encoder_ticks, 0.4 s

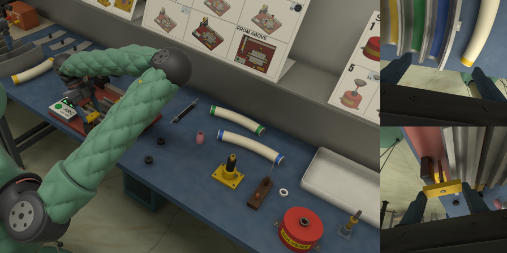R joints 127 13 -107 122 -59 96 4, 486 37 107, 3 -50 -87, 100 5 0, 64. L joints -54 86 81 114 99 -116 23, 507 651 167, 0 0 -100, 0 -100 0, 110. Torso joints 473. Camera -112 -808 992, 62 40 -68, 60 -79 8
3492,2195,832,3441,1374,3140,2099,64,1435,3028,2974,3347,3179,731,2305,110,473

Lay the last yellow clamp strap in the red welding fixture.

3477,2191,821,3449,1356,3127,2111,58,1435,3028,2974,3347,3179,731,2305,110,473
